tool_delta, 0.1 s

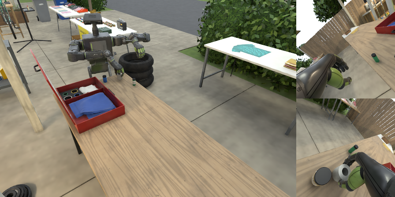R -274 825 1556, 0 100 0, 90 0 -43, 45, tips 15 15 124, 24 75 125, 7 74 125, -9 41 58, -21 40 53. L -83 685 1662, 17 94 -29, -49 34 80, 24, tips 15 -27 125, 21 -66 125, 4 -66 125, -12 -67 122, -28 -68 110. Base. Camera 890, 0 58 81, 100 0 0

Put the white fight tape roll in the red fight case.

R491500469500499502485t501518497i499490498m500491498r499501499l500501499 L500500500500500500499t500500500i500500499m500500500r500500500l500500500 B500500500
